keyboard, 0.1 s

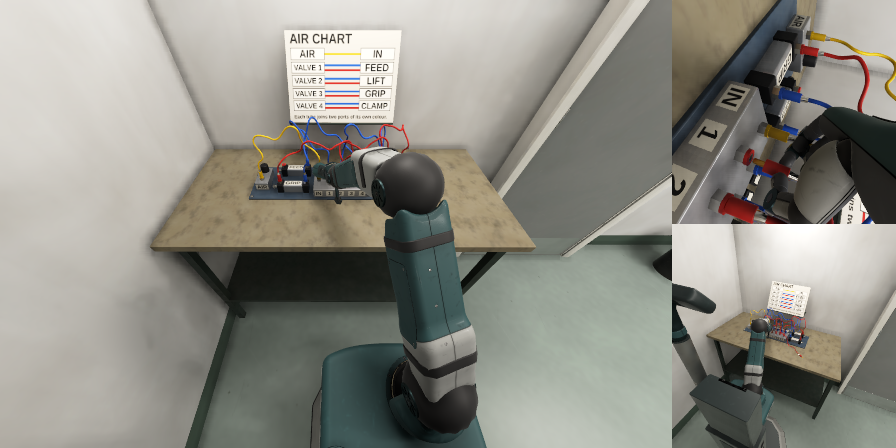R -22 531 739, 35 56 75, -91 0 42, 2, tips 18 34 106, 19 56 108, 6 46 62. Base. Head 0 49. Camera 1473, 0 75 66, 100 0 0

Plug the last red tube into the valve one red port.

> a1 f3 s1 x2
